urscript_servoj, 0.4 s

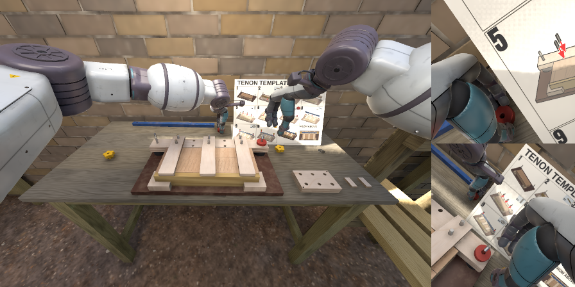R joints 123 51 -70 116 70 -80 44, 734 -130 170, 0 0 -100, 94 34 0, 40, tips 21 28 153, 30 88 154, 6 88 155. L joints 138 28 -112 83 66 -60 74, 942 85 20, 0 0 -100, -99 -14 0, 30, tips 21 -32 153, 30 -82 155, 6 -83 154. Torso joints 282. Camera 263 13 425, 79 12 -60, 15 -99 0
servoj([2.1468, 0.8865, -1.2266, 2.0246, 1.2252, -1.3923, 0.7759]) # right
rq_move(170) # right
set_thumb([0.021, 0.028, 0.153]) # right
set_index([0.030, 0.088, 0.154]) # right
set_middle([0.006, 0.088, 0.155]) # right
servoj([2.4113, 0.4833, -1.9594, 1.4504, 1.1554, -1.0494, 1.3000]) # left
rq_move(191) # left
set_thumb([0.021, -0.032, 0.153]) # left
set_index([0.030, -0.082, 0.155]) # left
set_middle([0.006, -0.083, 0.154]) # left
set_torso([0.282])

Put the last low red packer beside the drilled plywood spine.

set_thumb([0.022, 0.028, 0.153]) # right
set_index([0.030, 0.088, 0.155]) # right
servoj([2.4133, 0.4847, -1.9574, 1.4514, 1.1586, -1.0531, 1.2961]) # left
rq_move(223) # left
set_thumb([0.023, -0.047, 0.150]) # left
set_index([0.029, -0.072, 0.152]) # left
set_middle([0.006, -0.078, 0.153]) # left
